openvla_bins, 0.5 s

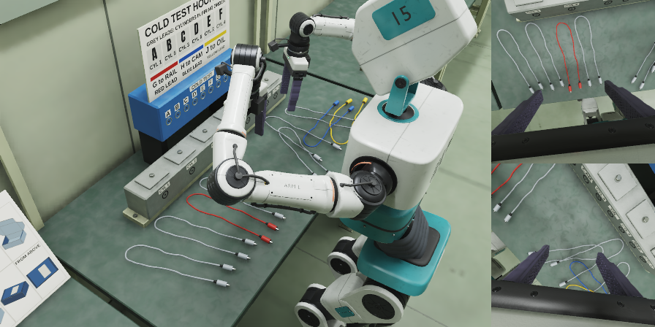R 141 -218 1530, -11 77 63, -16 -64 75, 98. L -1 -53 1220, -1 73 68, 56 -56 61, 128. Base. Camera 1103, 1 -73 -68

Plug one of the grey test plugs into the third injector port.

148 133 138 127 70 87 175 128 128 128 128 128 128 255 128 128 128
